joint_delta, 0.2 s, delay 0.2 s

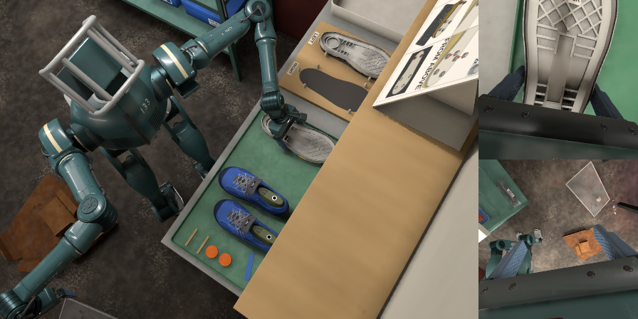R joints 108 -7 88 83 72 96 103, 429 -497 236, 0 0 -100, 0 -100 0, 110. L joints 87 95 -105 125 -119 63 58, 367 428 27, 33 12 -94, 34 -94 0, 97. Torso joints 354. Base. Camera 864 58 1515, -34 10 -93, 58 80 -12

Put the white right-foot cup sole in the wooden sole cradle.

R501500500500500501500500 L547560559498587564397490 B500500500
